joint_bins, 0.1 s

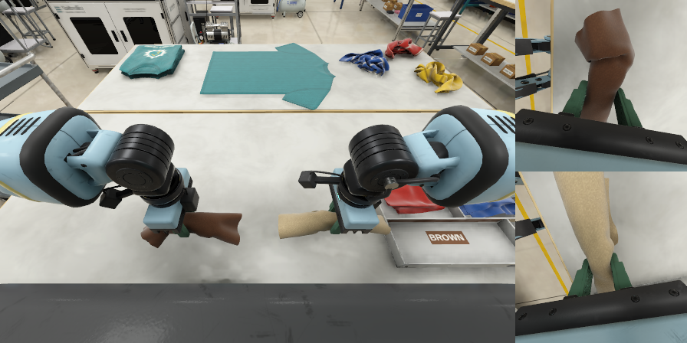R joints 110 46 -96 133 -96 85 -3, 346 -169 945, 0 0 -100, 100 0 0, 28. L joints 106 44 -92 132 84 -88 -2, 346 156 946, 0 0 -100, 100 0 0, 42. Torso joints 453. Base. Head 0 52. Camera 161 -1 1361, 62 0 -79, 0 -100 0

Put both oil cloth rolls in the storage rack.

128 128 128 128 128 128 128 42 128 128 128 128 128 128 128 75 128 128 127 128 128 128
